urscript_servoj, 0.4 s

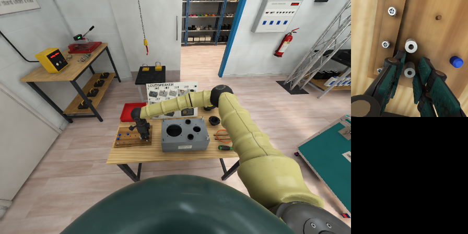R joints 83 10 73 96 -99 -74 -1, 634 175 32, 0 -1 -100, 100 -1 0, 24. Torso joints 755. Base. Head -5 48. Camera 129 -7 781, 67 -6 -74, -9 -100 0
servoj([1.4478, 0.1788, 1.2815, 1.6763, -1.7305, -1.2861, -0.0198])
rq_move(200)
set_torso([0.755])
set_base([0.000, 0.000, 0.0000])
set_head([-0.0873, 0.8385])

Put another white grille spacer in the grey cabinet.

servoj([1.4476, 0.1770, 1.2815, 1.6740, -1.7298, -1.2858, -0.0204])
rq_move(255)
set_base([0.000, 0.000, 0.0003])
set_head([-0.0862, 0.8383])
